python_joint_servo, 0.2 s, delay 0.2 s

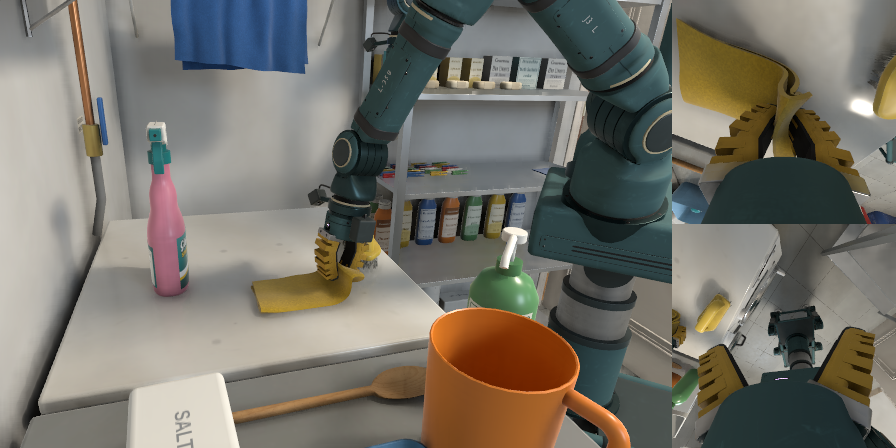R joints -29 34 2 94 -20 64 41, 511 31 294, 0 0 -100, 0 -100 0, 87. L joints 38 35 7 114 -67 26 -6, 451 433 37, 8 14 -99, -54 -83 -16, 9. Torso joints 155. Camera 154 1051 375, 41 -84 -35, -89 -45 4
right.servo_j([-0.501, 0.589, 0.036, 1.641, -0.356, 1.122, 0.723])
right.gripper.move(0.087)
left.servo_j([0.660, 0.603, 0.119, 1.994, -1.172, 0.459, -0.108])
left.gripper.move(0.009)
torso.move(0.155)

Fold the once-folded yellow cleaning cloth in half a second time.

left.servo_j([0.701, 0.534, 0.188, 2.063, -1.065, 0.501, -0.231])
left.gripper.move(0.007)
